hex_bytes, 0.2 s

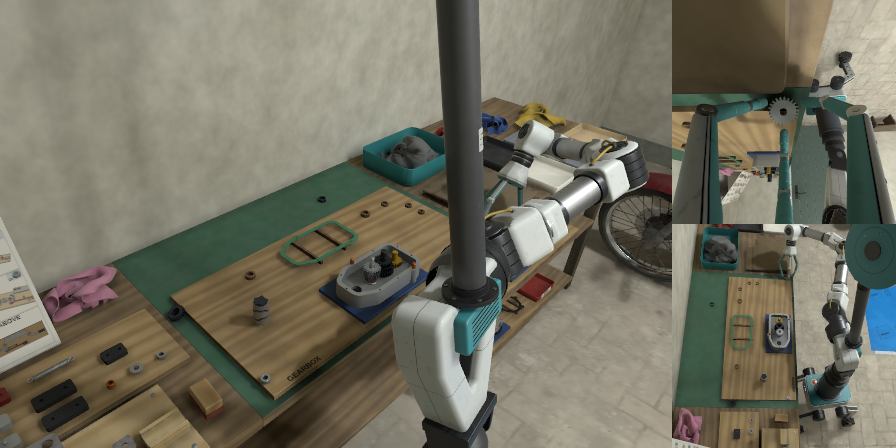R 467 842 1241, -39 83 -39, 30 -28 -91, 58, tips 0 -35 200, 31 18 199, -31 18 200. Base. Camera 872, 2 56 83, 100 -3 0

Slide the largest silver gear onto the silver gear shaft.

7FA7F4839800800800AB0800800800800800800800800800800800800
